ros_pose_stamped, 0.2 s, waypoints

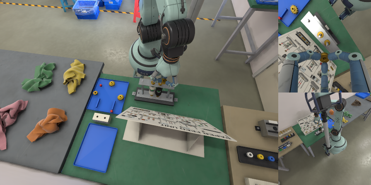R 280 112 980, 1 -1 -100, -34 94 -2, 21, tips 0 -19 132, 16 9 133, -16 9 133. Base. Camera 626 71 1484, -47 -11 -88, -18 98 -3
pose: {position: {x: 0.2798, y: 0.1122, z: 0.9798}, orientation: {x: -0.171, y: 0.985, z: -0.008, w: 0.001}}
gripper: {position: 0.0214}
thumb: {thumb_x: 0.0000, thumb_y: -0.0193, thumb_z: 0.1325}
index: {index_x: 0.0156, index_y: 0.0089, index_z: 0.1325}
middle: {middle_x: -0.0163, middle_y: 0.0093, middle_z: 0.1326}
base: {forward: 0.0000, left: 0.0000, turn_left: 0.000}

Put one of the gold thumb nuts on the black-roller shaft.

pose: {position: {x: 0.2808, y: 0.1510, z: 0.9638}, orientation: {x: -0.196, y: 0.981, z: 0.000, w: 0.000}}
gripper: {position: 0.0065}
thumb: {thumb_x: 0.0000, thumb_y: -0.0132, thumb_z: 0.1292}
index: {index_x: 0.0069, index_y: 0.0050, index_z: 0.1274}
middle: {middle_x: -0.0071, middle_y: 0.0034, middle_z: 0.1266}
base: {forward: 0.0001, left: -0.0001, turn_left: 0.000}
